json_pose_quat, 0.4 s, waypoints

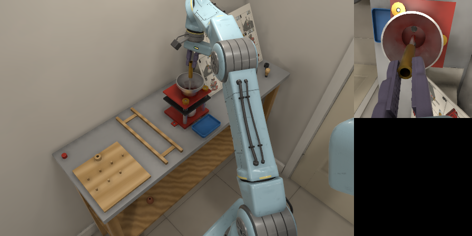R 599 -285 1075, -7 25 -97, 97 26 0, 14. Base. Camera 19 331 1705, 49 -46 -74, -69 -73 0
{"arm": {"position": [0.599, -0.285, 1.075], "rotation": [0.105, -0.604, -0.786, -0.079], "gripper": 0.014}, "base": [0.000, 0.000, 0.000]}

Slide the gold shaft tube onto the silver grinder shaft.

{"arm": {"position": [0.599, -0.285, 1.042], "gripper": 0.000}}
